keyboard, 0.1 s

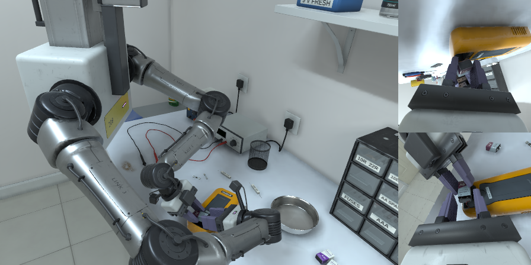R 56 634 598, -80 37 46, 55 16 82, 36. L 11 640 622, 63 77 -3, 45 -34 83, 28. Base. Camera 1470, 2 50 87, 100 -4 0

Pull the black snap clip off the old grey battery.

R> d1 x4 L> x27
